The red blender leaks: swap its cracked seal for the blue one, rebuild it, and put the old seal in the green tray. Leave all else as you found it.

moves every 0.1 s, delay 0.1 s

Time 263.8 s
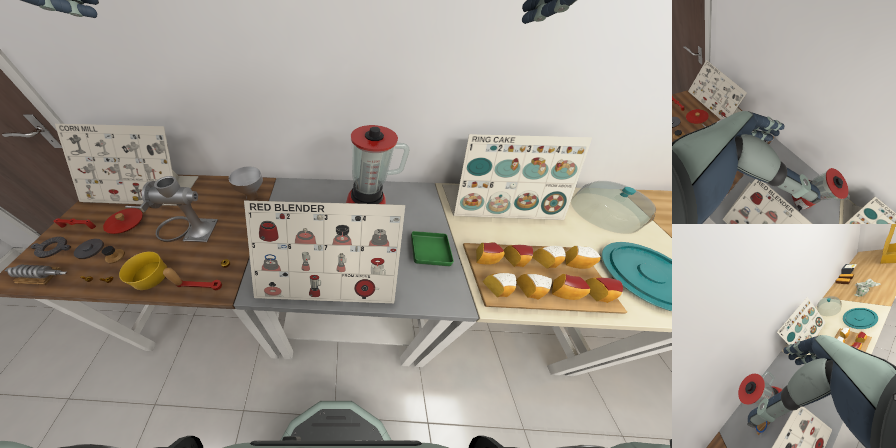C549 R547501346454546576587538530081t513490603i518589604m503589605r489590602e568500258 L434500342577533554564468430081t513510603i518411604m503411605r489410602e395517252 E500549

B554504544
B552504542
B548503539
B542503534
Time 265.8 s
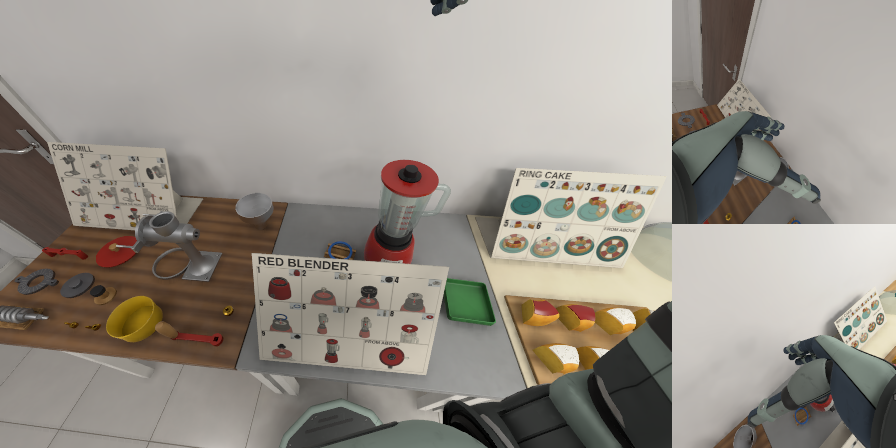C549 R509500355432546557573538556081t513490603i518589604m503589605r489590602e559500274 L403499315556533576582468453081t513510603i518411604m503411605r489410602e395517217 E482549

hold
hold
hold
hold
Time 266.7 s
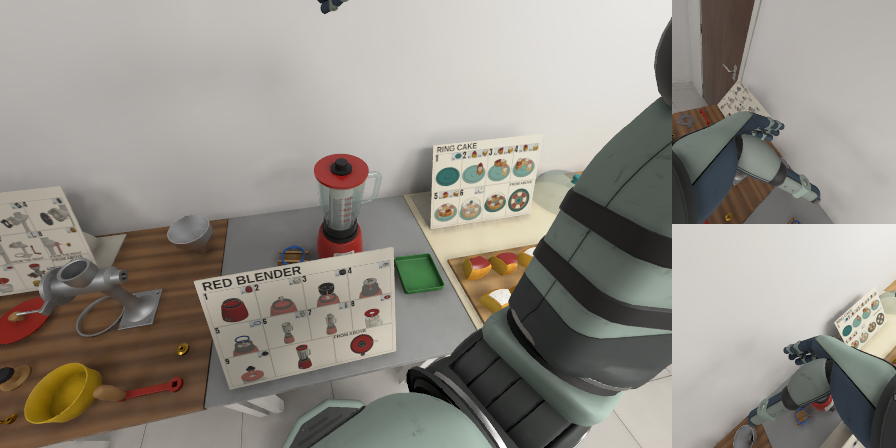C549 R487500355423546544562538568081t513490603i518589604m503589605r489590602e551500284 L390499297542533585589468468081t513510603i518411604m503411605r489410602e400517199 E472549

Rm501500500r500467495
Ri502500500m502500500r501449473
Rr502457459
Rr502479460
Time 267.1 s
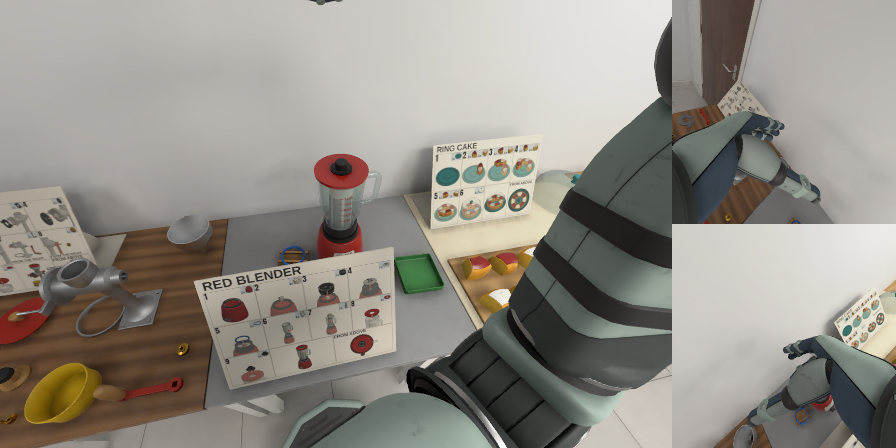C549 R487500355423546544562538568081t513490603i519589604m505589605r490545587e551500284 L390499297542533585589468468081t513510603i518411604m503411605r489410602e400517199 E472549

hold
Rr500500492
Rt500501500i500497501m500499500r500500498
R502501499501497498500t500504501i500493501m500496500
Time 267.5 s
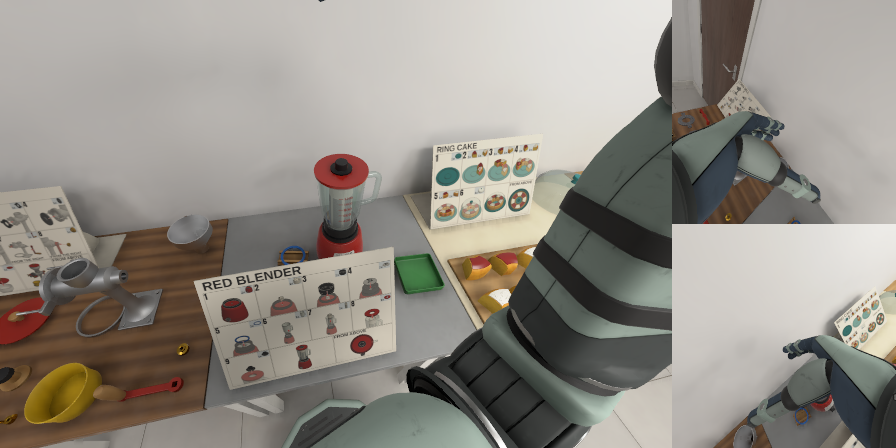C549 R487500355423546544562538568081t513490603i520588605m505589605r491534556e551500284 L390499297542533585589468468081t513510603i518411604m503411605r489410602e400517199 E472549

R503504501501494495500t500507501i500490501m500493500
R505508503502491492500t500509501i500490500m500490500
R506513506503488490500t500510501i500490500m500489500
R507517507503486489500t500511500i500490500m500489500 L502499500
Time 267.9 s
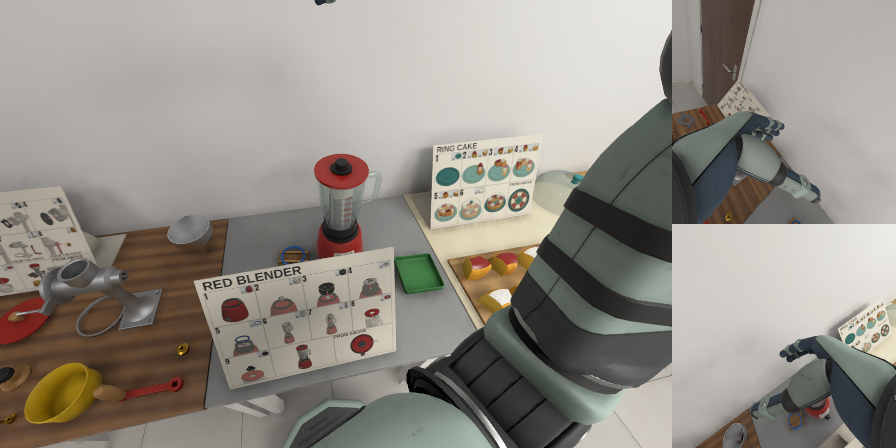C549 R488504356424554536557529577065t513499605i520575605m505579605r492534556e555501286 L390499297542533585589468468081t513510603i518411604m503411605r489410602e400517199 E472549

R508519508503486488500t500511500i500496500m500489500
R508520508503486488500t500508500i500496500m500495500
R507521508503485488500t500503500m500496500
R507522508503486488500i500499500m500499500
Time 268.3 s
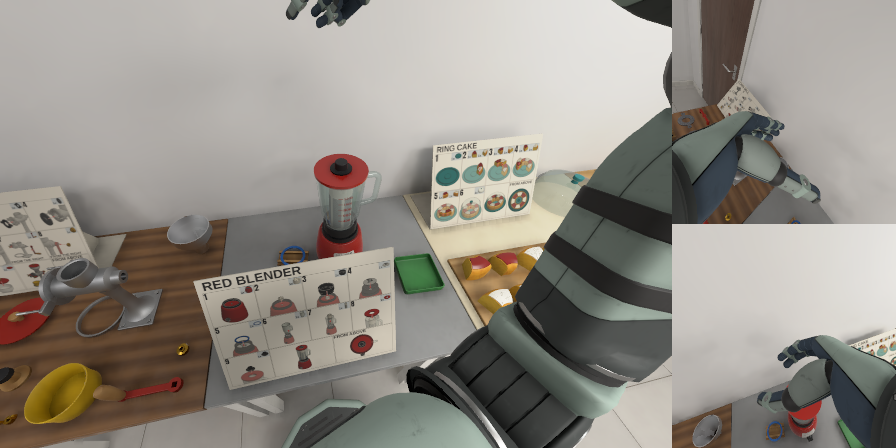C549 R491513359428566522543517589047t513510605i520569606m505570605r492534556e561504290 L390499297542533584589468468081t513510603i518411604m503411605r489410602e400517199 E472549

R507523508503486488500t500511499i500494500m500493499r500500498
R507523508503486488500t500501500i500499500m500499500r500500499
R507524508503486489500
R507524508503486489500t500496500r500500501
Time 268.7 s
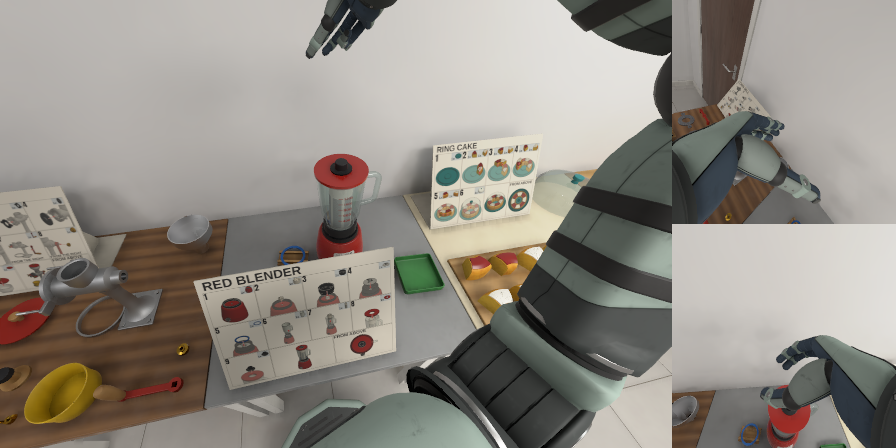C549 R493524363437577511525506597041t513513605i520567606m505567605r492534555e567508294 L390499297542533584589468468081t513510603i518411604m503411605r489410602e400517199 E472549

R507524508503486488500e508511514
R507524508504486488500e507513517
R507525508503486488500e506512515
R507525508503486488500
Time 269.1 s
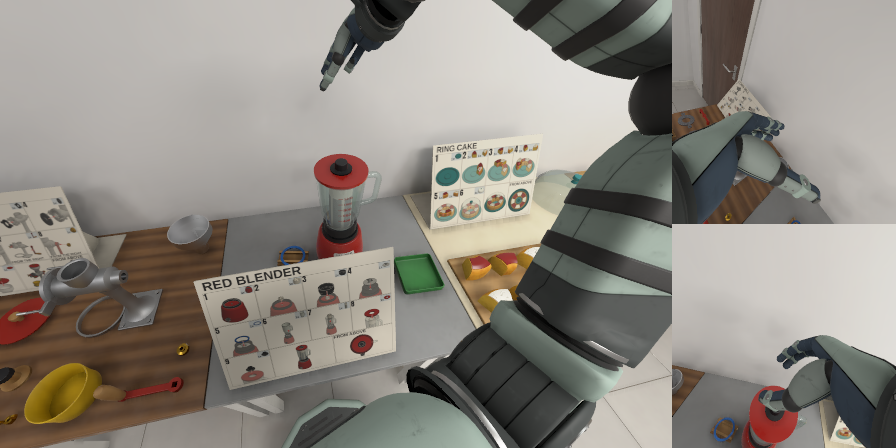C549 R496535366450587503505499600044t513511604i520567606m505568605r492534555e570512300 L390499297542533584589468468081t513510603i518411604m503411605r489410602e400517199 E472549

R506525507503486488500
R506526507503486488500
R506526507503486488500
R506526507503486489500
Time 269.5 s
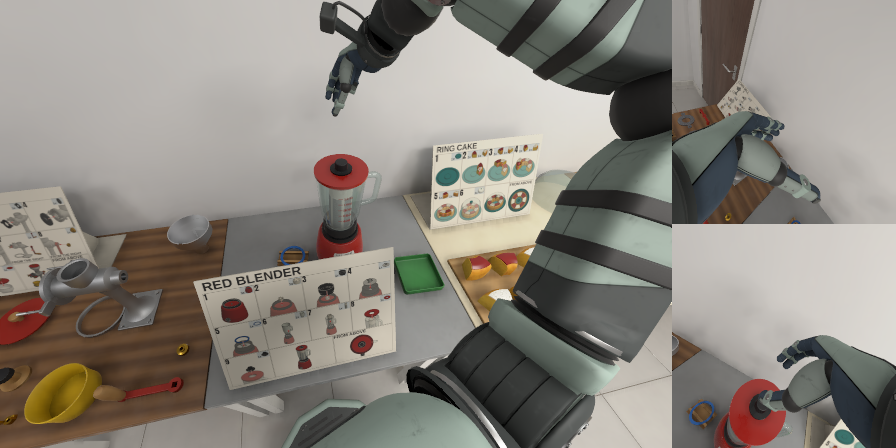C549 R499547370466594498483496598044t513511604i520567606m505568605r492534556e571515303 L390500297542533585589468468081t513510603i518411604m503411605r489410602e400517199 E472549

R506526507503486489500
R506527507503486488500
R505526506504486488500
R504526505504486488500
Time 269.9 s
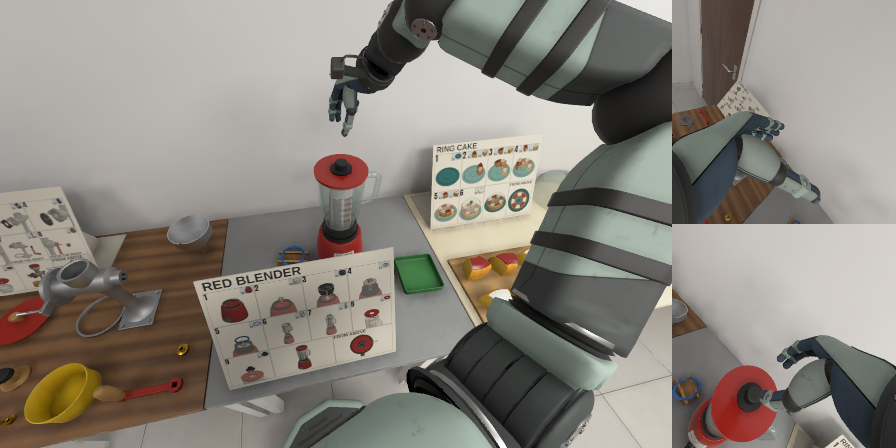C549 R502559373484599497462496592044t513511604i520567606m505568605r492534556e570518306 L390500297542533584589468468081t513510603i518411604m503411605r489410602e399517199 E472549

R504526505503486488500
R503522503502488490500
R502517501502491493500
R501510500502494496500
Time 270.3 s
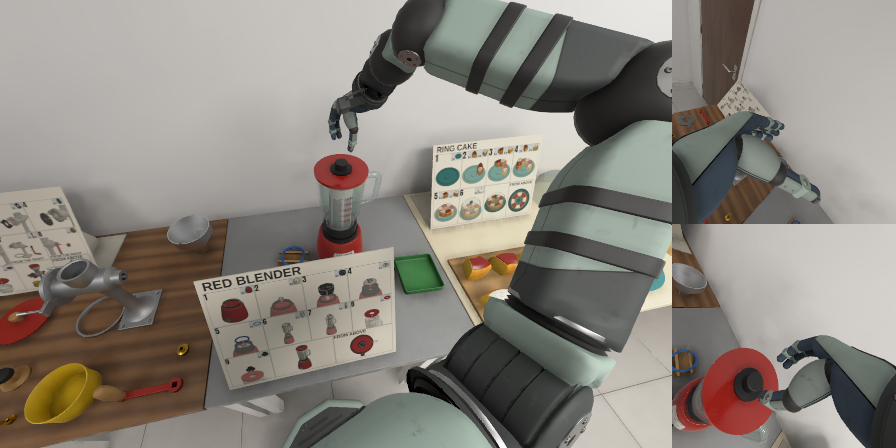C549 R503568375499600500446500584044t513511604i520567606m505568605r492534556e569519308 L390500297542533584589468468081t513510603i518411604m503411605r489410602e400517199 E472549

hold
hold
hold
hold
hold
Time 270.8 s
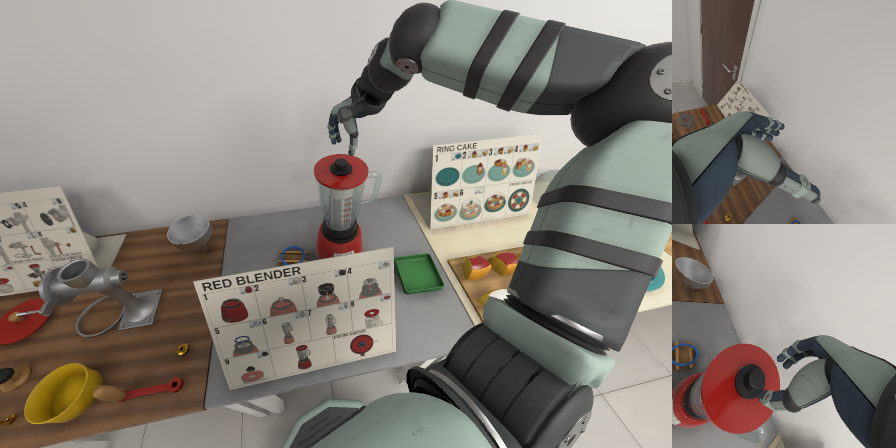C549 R503570375500600500444500583044t513511604i520567606m505568605r492534556e569519309 L390500297542533585589468468081t513510603i518411604m503411605r489410602e400517199 E472549

hold
hold
R502499498
hold
R501499498
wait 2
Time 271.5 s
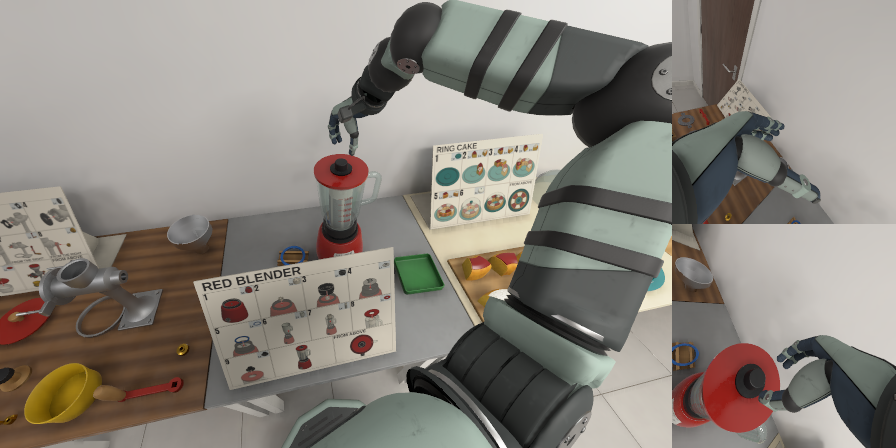C549 R504569375500600500444500583044t513511604i520567606m505568605r492534556e569519309 L390500297542533584589468468081t513510603i518411604m503411605r489410602e399517199 E472549

R498511499t500501500
R496522499t500506500i500497500m500497500r500500499
R497527500499500499500t500502500i500498500m500499500r500501500
R499526500t500505500i500497500m500498500r500500499
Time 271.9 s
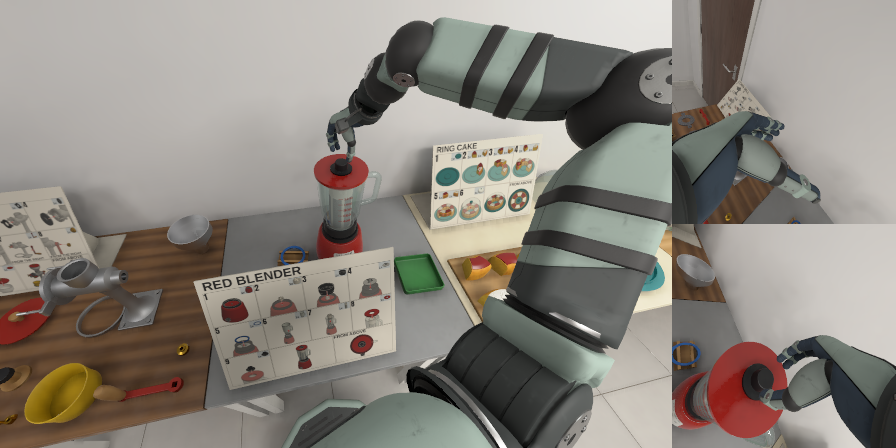C549 R502577375501600500444501583039t513514605i520566606m505566605r492534555e569521311 L390500297542533585589468468081t513510603i518411604m503411605r489410602e400517199 E472549

R500520499t500499500i500500499m501500500r500500501
R501513498i500501500m501500500
R501506498i500501500m500501500
R501503498m499500500
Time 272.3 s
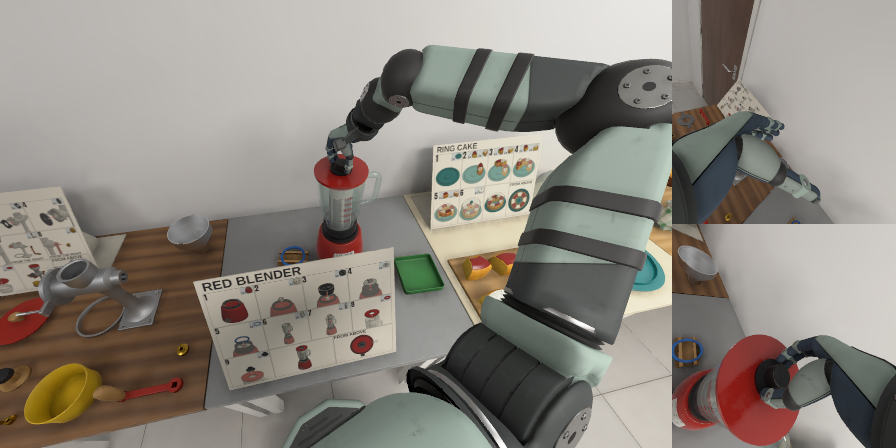C549 R502583375501600500444500583040t513514605i520566605m506566605r492534556e570523312 L390500297542533584589468468081t513510603i518411604m503411605r489410602e399517199 E472549

R501503499500500500500t500499500
L500500500
R501502499m500500501
Rt500502500i500498500m500500501
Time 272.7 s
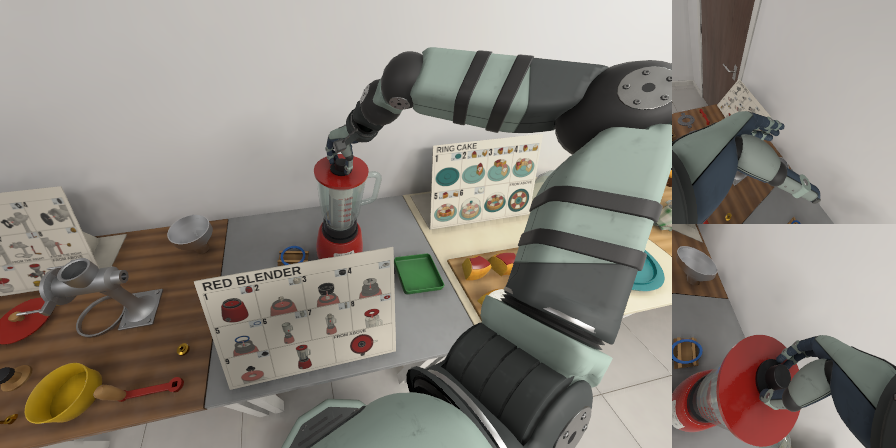C549 R502583375500600500444500583040t513513605i520566605m505565604r492534556e570523313 L390500297542533585589468468081t513510603i518411604m503411605r489410602e400517199 E472549

R502499499t500505500i500495500m500496501
R502497499
Rt500505500i500499500m500495500
Rt500504500i500502500m500495500
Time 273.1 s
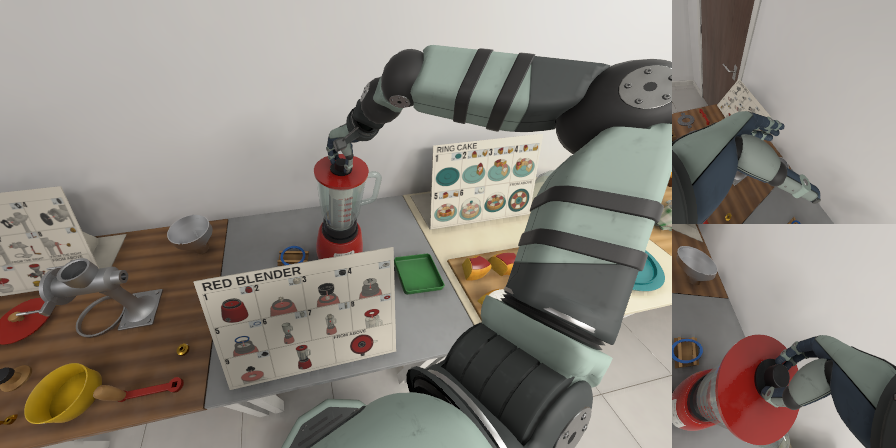C549 R502582375501600500444500583032t513517605i520562605m505562605r492534556e570523312 L390500297542533584589468468081t513510603i518411604m503411605r489410602e400517199 E472549

Rt500504500m500495500
Rt500504500m500495500
Rt500501500i500499500m500499500
Rt500508498i500495499m500496498r500500499
Rt501516496i499491499m500492497r500500497
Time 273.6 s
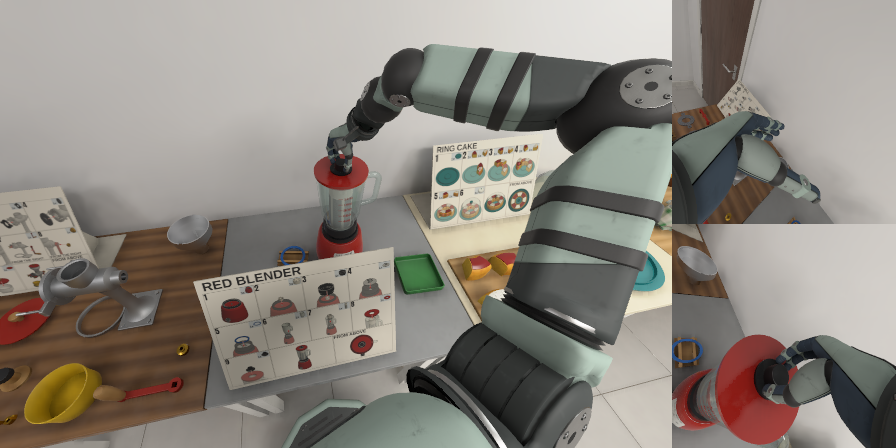C549 R502582375501600500444500583028t513520605i520562605m505559606r492534556e570523312 L390500297542533584589468468081t513510603i518411604m503411605r489410602e400517199 E472549

Rt502521493i499490498m500489496
hold
R500499499t502520493i499492498m500487495r500500498
Rr500500498
Rt501514496i500495499m500490497r500500498
Rr500500498
Rr500500498
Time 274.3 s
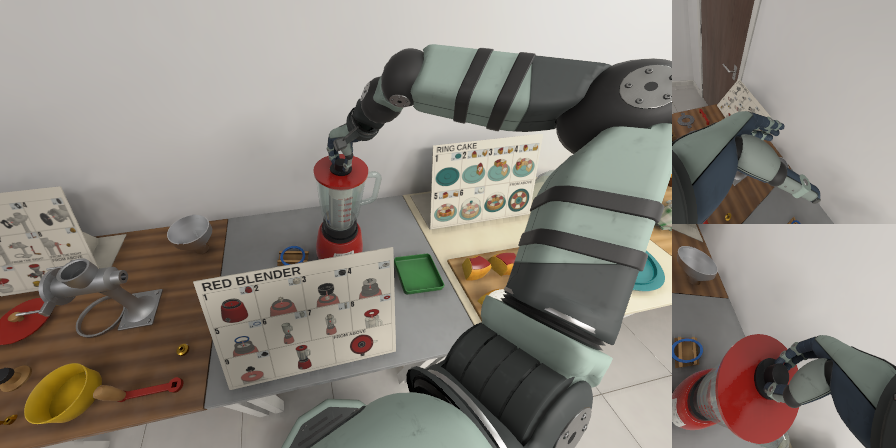C549 R502582375501600500444500583024t513522604i520558605m505559605r492534550e570523312 L390500297542533584589468468081t513510603i518411604m503411605r489410602e399517199 E472549

Rr500500498
hold
Ri499496499r500501498
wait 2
R500491499e498500501
R500483498r500501499
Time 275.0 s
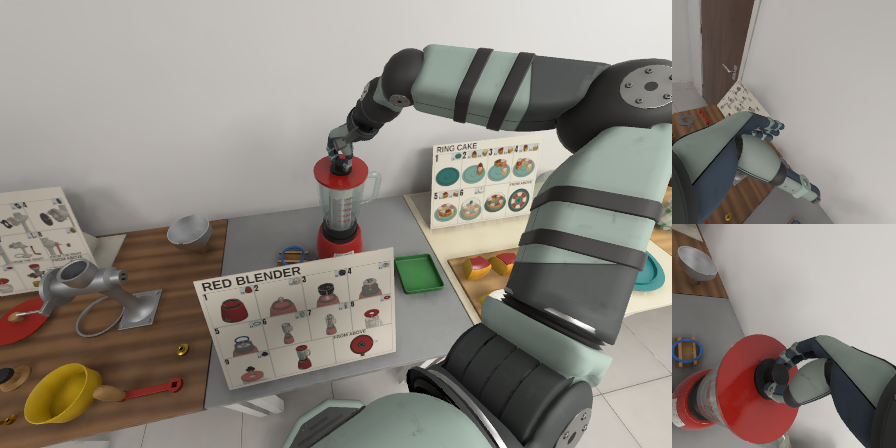C549 R502581375501600500444501583024t513522604i520558605m505559606r492535548e569523312 L390500297542533584589468468081t513510603i518411604m503411605r489410602e399517199 E472549

R500476498t502515496i499495499
R501476498
R501484499
hold
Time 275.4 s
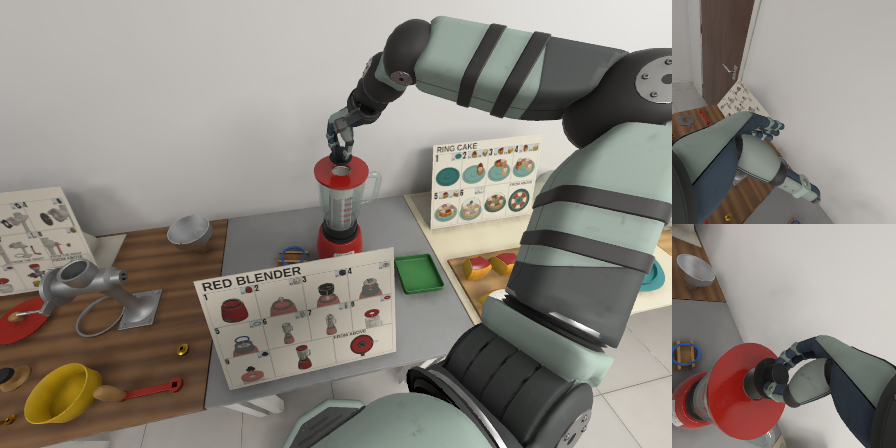C549 R502573375500600500444500583024t514522604i519559605m505558606r492536547e568520310 L390500297542533585589468468081t513510603i518411604m503411605r489410602e400517199 E472549

Rt500514497i500495499
hold
hold
hold
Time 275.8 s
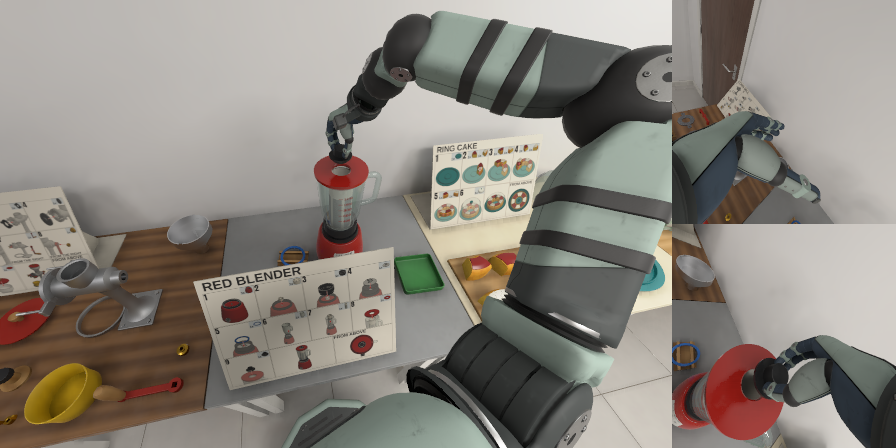C549 R502573375501600500444501583024t514522605i520558605m505558606r492536547e568520310 L390500297542533584589468468081t513510603i518411604m503411605r489410602e400517199 E472549

R516499501
R531499505
R545499508500499500500
R554500511
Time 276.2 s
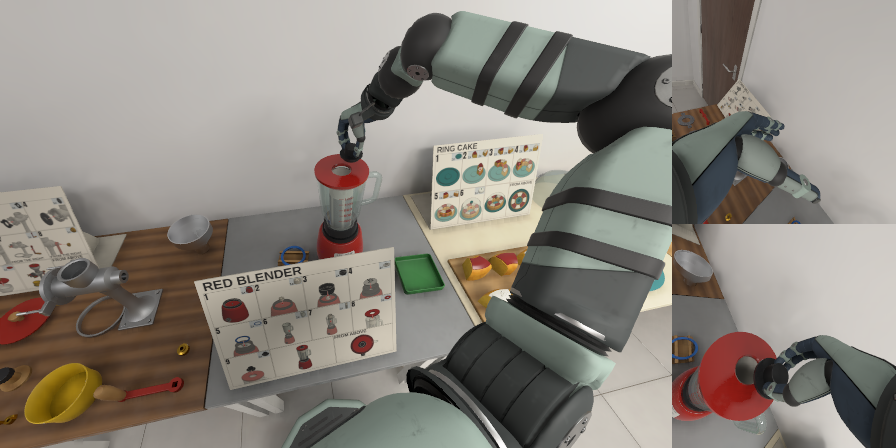C549 R513573377501600500443500582024t514522605i520558605m505558606r492536547e576522308 L390500297542533584589468468081t513510603i518411604m503411605r489410602e400517199 E472549

R557501512500499500500
R556503512500498500500t499515495
R554508512500497500500t500517495i499494499m499489496
R553514513500497500500t500519493i499493498m499488495e520523501
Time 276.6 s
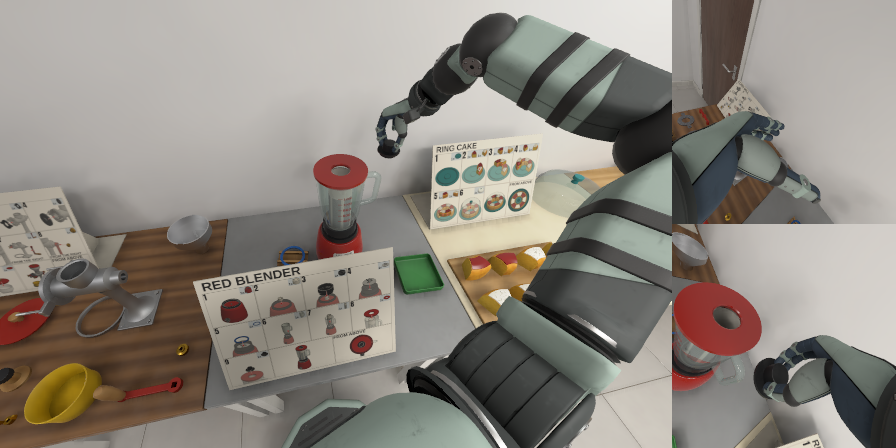C549 R537575383500600500441500581024t513522604i520558605m505558606r492536547e586529305 L390499297542533584589468468081t513510603i518411604m503411605r489410602e399517199 E472549

R548523512500497499500t500520493i499492498e518531507
R543532511500498499500e517536509
R533542509500498500500e515535507
R523549506500498500500t500513496i499496499m500491497e513532504
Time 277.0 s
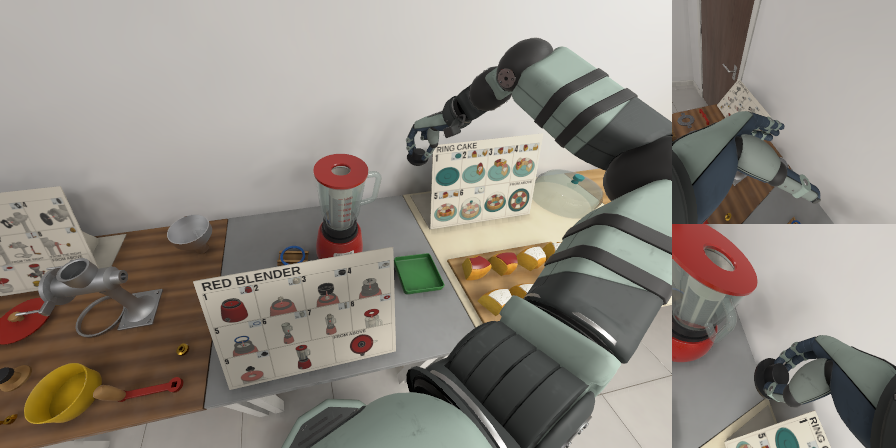C549 R555588388500600499438500578023t513522604i520558605m505558605r492536547e594543308 L390499297542533584589468468081t513510603i518411604m503411605r489410602e399517199 E472549

R513553503500498499500
R504554501501498499500
R498555500501498500500
R493555498t500515496i500495499m500490497
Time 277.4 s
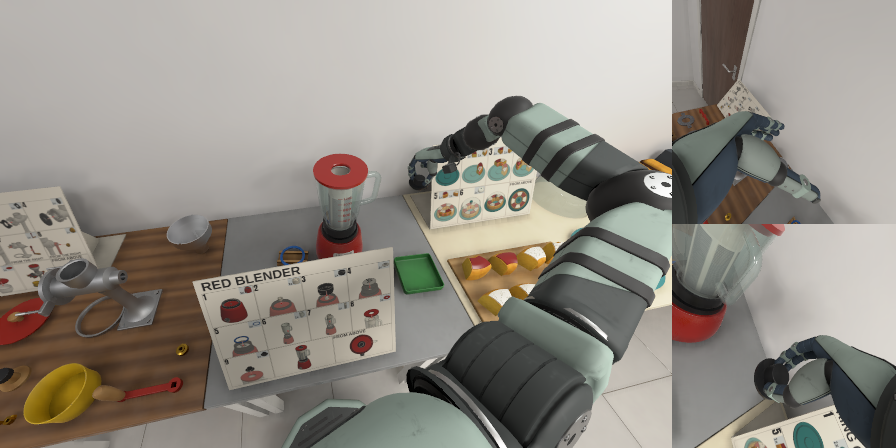C549 R558611389500600500435500576024t513522604i519558605m505558605r492536547e598554309 L390499297542533584589468468081t513510603i518411604m503411605r489410602e399517199 E472549

R490555498500499500500t500517495i500494498m500489496
R488554497t500519494i499493498
R486554496t501520494i499493498m500488495
R483553496501499501500t501520494
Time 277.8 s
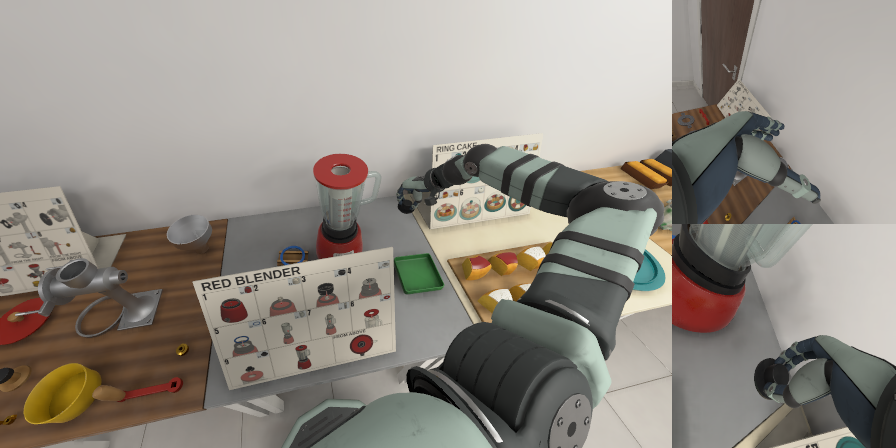C549 R553635388501600499435501576023t513522604i520558604m505558605r492536547e596559312 L390499297542534584589468469081t513510603i518411604m503411605r489410602e399517199 E472549

R482553496
R481552496
R483548496
R486542496
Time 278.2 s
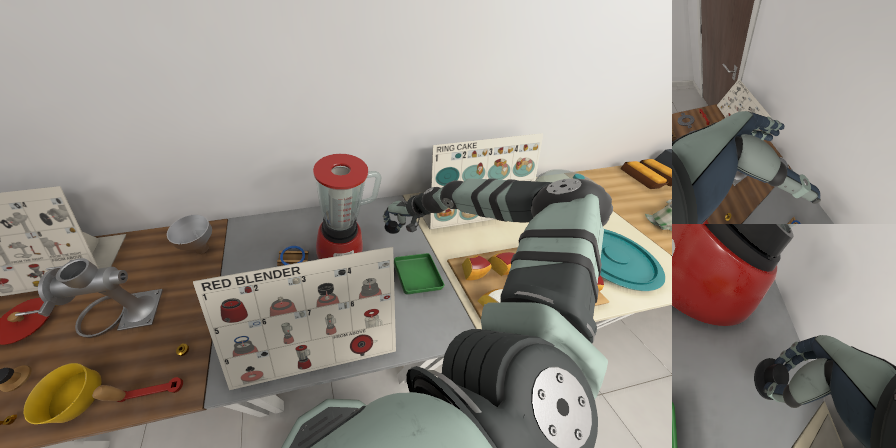C549 R546658387500600500434501575023t513522604i520558604m505558605r492536547e587565320 L390499297542534584589468469081t513510603i518411604m503411605r489410602e399517199 E472549

R492530497
R497517499
R500507499
R500503498
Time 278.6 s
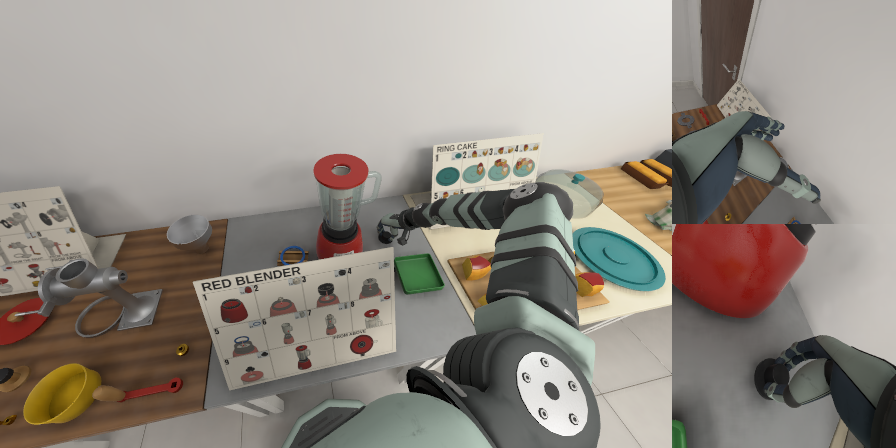C549 R544667387500600500434500575023t513522604i520558604m505558605r492536547e583569324 L390499297542533585589468468081t513510603i518411604m503411605r489410602e399517199 E472549

hold
hold
R501503498499499500500t501515496i499495499m500491497
Rt500505499i500498500m500497499
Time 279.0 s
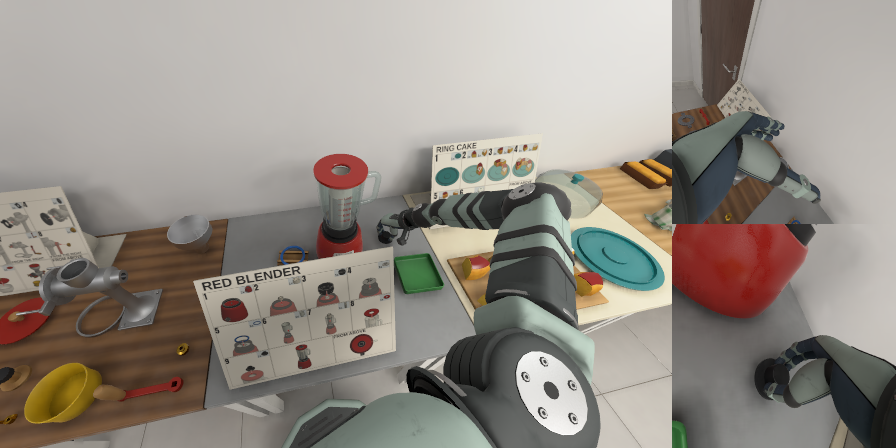C549 R544667387500600500434500575023t513522604i520558604m505558605r492536547e583569324 L390499297542533585589468468081t513510603i518411604m503411605r489410602e399517199 E472549

Rt500499500i500501500m500501500
R501502498
Rt500499500i500501500m500501500
Rt500499500i500501500m500501500
Rt500497500i500503500m500503500
Rt500491500i500507500m500508500r500499502
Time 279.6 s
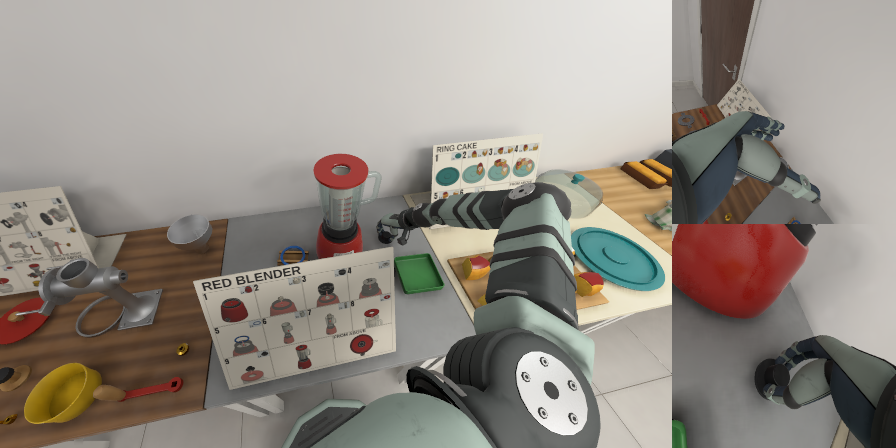C549 R544667387500600500434500575028t512520604i520560604m504560605r492536547e583569324 L390499297542533585589468468081t513510603i518411604m503411605r489410602e399517199 E472549

Rt500486500i500511500m501513500r500498505
Rt500485500i500509500m501513500r500498506
Rt500489500i500504501m501510501r500499505
R500500499t500497501m501505501r500500504
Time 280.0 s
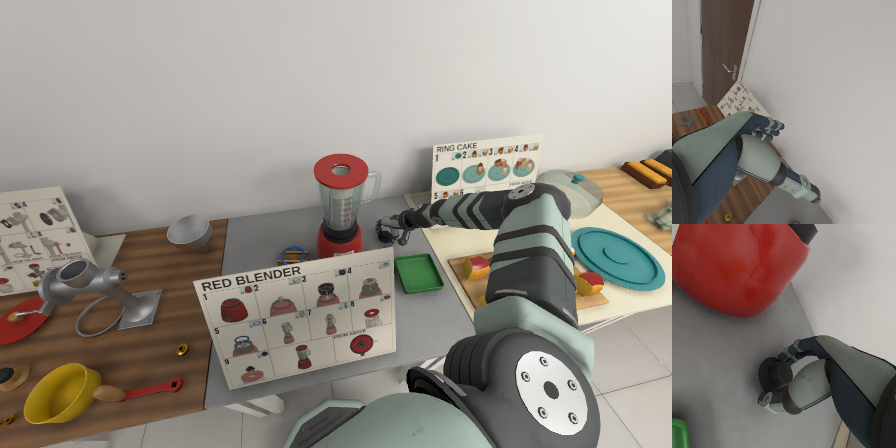C549 R544667387500600500434500575054t512505604i520571605m505574605r492534553e583569324 L390499297542533584589468468081t513510603i518411604m503411605r489410602e399517199 E472549

R500497499t500503500m500497500
R500487499i500499500m500495500
R501475499501500500500r500500501
R506462499503501502500
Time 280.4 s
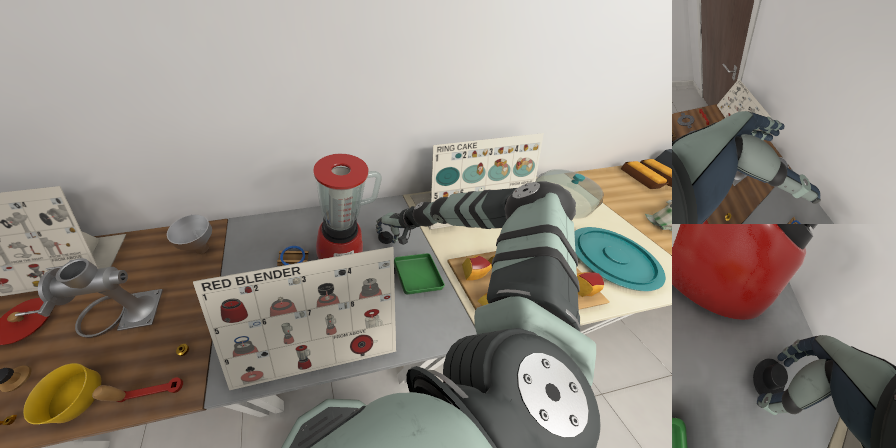C549 R544662387500600500434500575050t513508604i520570605m506571605r492534555e585566322 L390499297542533584589468468081t513510603i518411604m503411605r489410602e400517199 E472549

R510453499506501505500e532490474
R512448498509501508500e538500466
R511446497510500509500e538513462
R507446495511500510500
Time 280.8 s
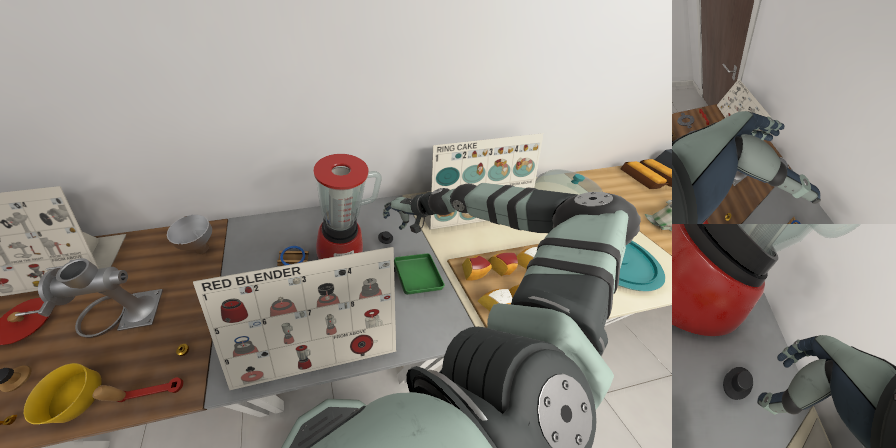C549 R548641387489599512435484575049t512508604i520570605m506570605r492534555e600567308 L390499297542533584589468468081t513510603i518411604m503411605r489410602e399517199 E472549

R504446494512501511500
R500446492512501511500
R498447491512501510500
R494448489511502509500
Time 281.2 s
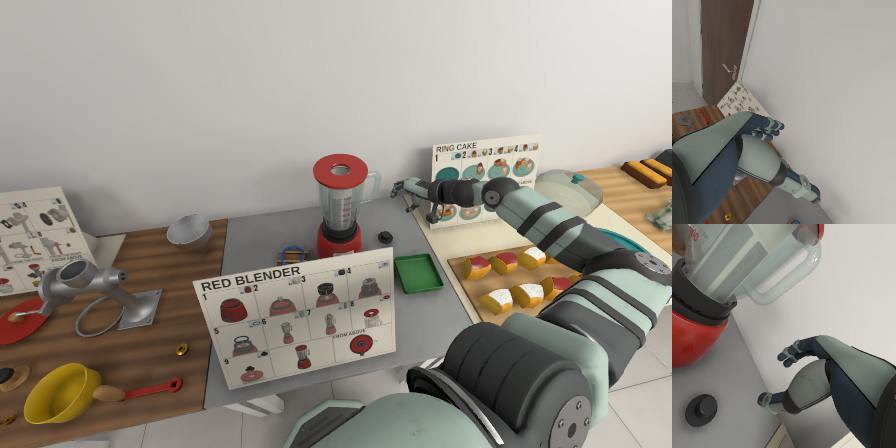C549 R548619385474592530441461570049t512508604i520570605m506570605r492534555e609582294 L389499297542533584589468468081t513510603i518411604m503411605r489410602e399517199 E472549

R490448488510502508500
R486449487508502507500
R483450486506502505500
R478452484503502503500
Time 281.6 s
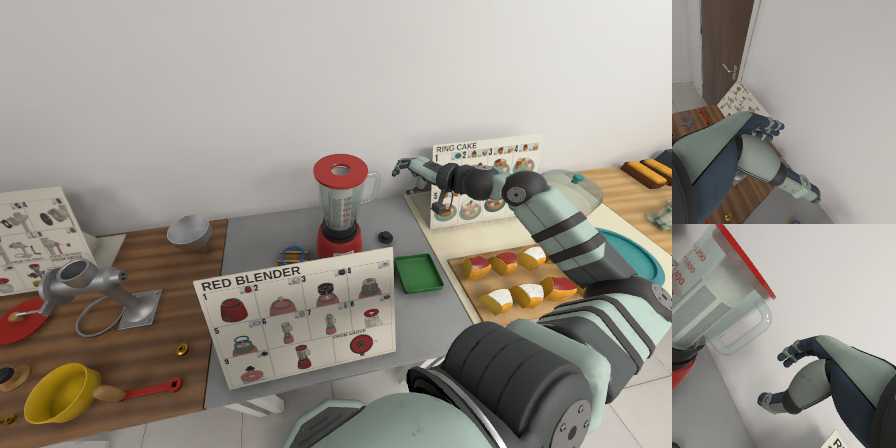C549 R542597381467585542448447567049t512508604i520570605m506570605r492534555e610586290 L389499297542533584589468468081t513510603i518411604m503411605r489410602e399517199 E472549

R474454483500502500500
R468457483496502497500
R465461482492502494500
R465469484488502491500
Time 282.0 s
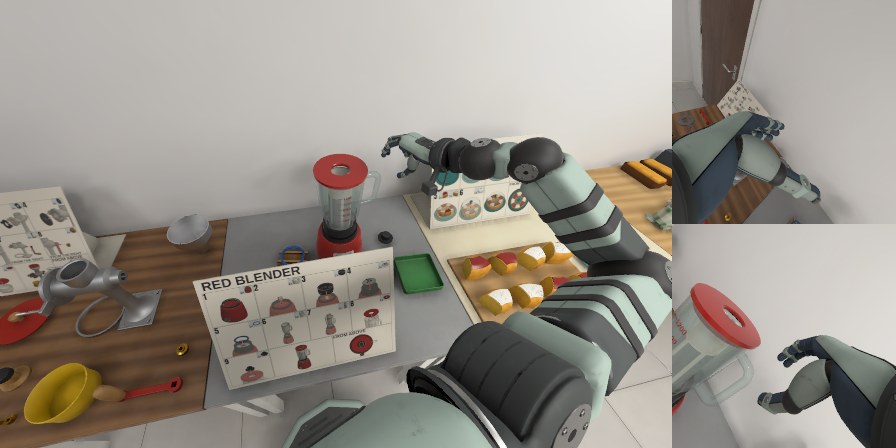C549 R530579374472588538448452571049t512508604i520570605m506570605r492534555e607571300 L389499297542533585589468468081t513510603i518411604m503411605r489410602e399517199 E472549

R467477486486502490500
R470484488485502490500
R473491490485501490500
R474497491485501489500
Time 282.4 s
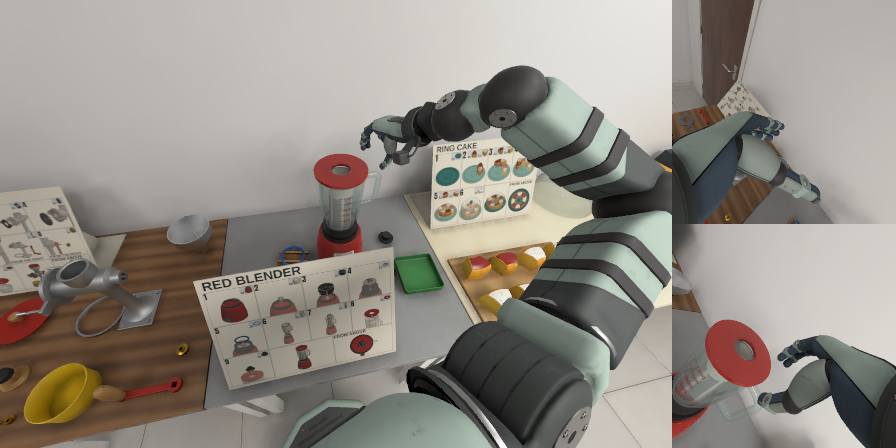C549 R518572369486597519444477580049t512508604i520570605m506570605r492534555e594545309 L390499297542533585589468469081t513510603i518411604m503411605r489410602e400517199 E472549

R476501493485501490500
R480504494488501492500
R485505496492501494500e474480506
R492503498496500497500e485488502
